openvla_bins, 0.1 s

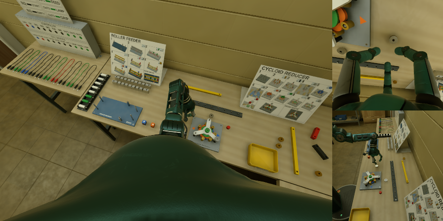R 115 13 909, 2 40 92, -81 -54 25, 40, tips 0 -29 153, 25 14 153, -25 14 152. Base. Camera 902, 0 -48 -88

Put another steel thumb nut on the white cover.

124 132 133 124 113 99 70 128 128 128 128 128 128 128 128 128 128 128 128
